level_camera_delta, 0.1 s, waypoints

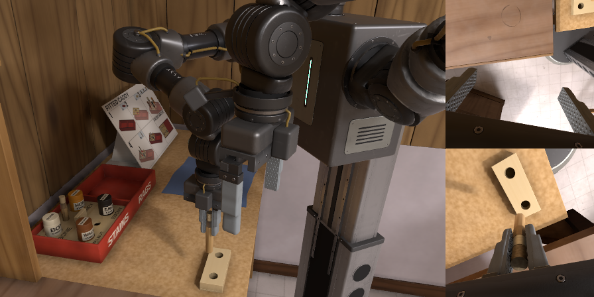R -15 518 678, 0 100 0, 92 0 -40, 16. L 50 264 408, 0 100 0, 52 0 86, 110. Base. Camera 683, 1 42 91, 100 -3 0

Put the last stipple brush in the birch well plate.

R427485537500501500484 L499500501500501500500 B500500500
